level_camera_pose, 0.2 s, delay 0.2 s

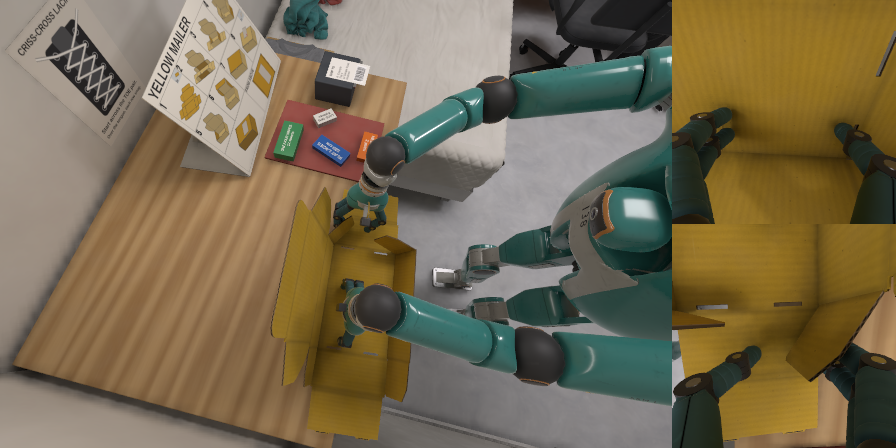R 83 708 257, -14 96 -24, -98 -11 15, 48, tips 0 -32 145, 12 35 147, -12 32 146. L 57 721 49, -14 99 4, -15 1 -99, 103, tips 0 61 145, 12 -59 146, -12 -59 146. Base. Camera 741, 5 94 34, 100 -5 0
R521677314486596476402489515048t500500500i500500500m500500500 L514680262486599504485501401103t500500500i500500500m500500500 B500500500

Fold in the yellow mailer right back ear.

R526678298492597475401495515047t500499501i500496501m500499500 L514684262487599504485502401102t500499500i500500501
